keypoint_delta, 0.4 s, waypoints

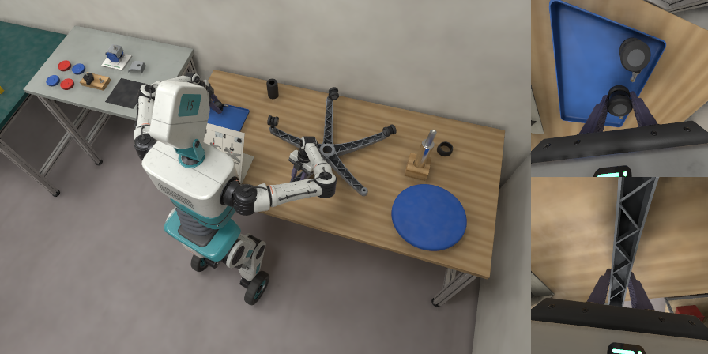R -9 1756 963, -24 94 -25, 74 0 -67, 38. L -420 1754 1461, 34 94 3, -9 0 100, 49. Base. Camera 1806, -8 87 50, 100 9 0

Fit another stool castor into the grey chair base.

R484500516521500484463500532 L510430500500500490500500510 B501500500
